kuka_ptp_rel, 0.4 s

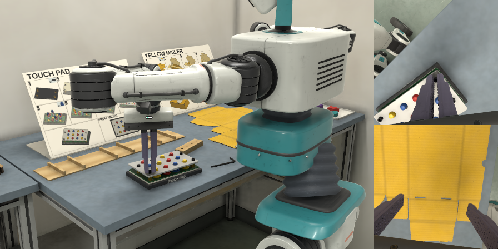R joints 103 82 -94 128 -83 96 -31, 331 -347 949, 0 0 -100, -97 23 0, 126. L joints 94 64 -100 134 87 -84 28, 327 237 878, 0 0 -100, 67 74 0, 8. Torso joints 335. Base. Camera -446 1027 1354, 60 -74 -30, -78 -63 0

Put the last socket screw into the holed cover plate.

R: PTP_REL {A1 0.04, A2 -0.03, A3 -0.18, A4 -0.02, A5 -0.07, A6 -0.10, A7 0.00}
L: PTP_REL {A1 -1.34, A2 -0.19, A3 1.06, A4 0.05, A5 -0.70, A6 -0.53, A7 -45.40}
L: GRIP(4.9)
